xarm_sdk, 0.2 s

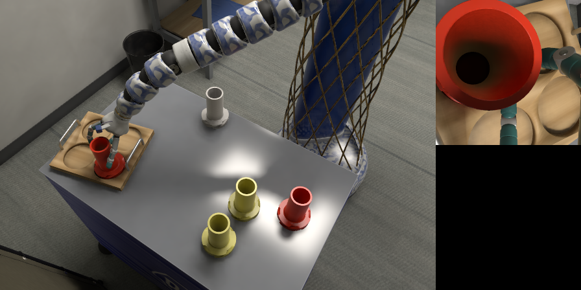R 346 -1057 112, 19 -62 -76, -96 -30 0, 94, tips 0 -89 144, 32 19 147, -32 19 147. Camera 1090 -746 1115, -57 7 -82, 13 99 -1
arm.set_servo_cartesian([346.1, -1056.5, 111.7, 179.9, -40.1, -72.7])
arm.set_gripper_position(560)
arm.move_thumb(0.0, -89.3, 143.7)
arm.move_index(32.5, 19.1, 146.7)
arm.move_middle(-32.1, 19.0, 146.7)

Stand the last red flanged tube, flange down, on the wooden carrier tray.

arm.set_servo_cartesian([346.2, -1057.1, 124.7, 179.9, -40.1, -72.7])
arm.move_thumb(0.0, -89.5, 143.6)
arm.move_index(32.1, 19.0, 146.9)
arm.move_middle(-32.5, 19.1, 146.8)
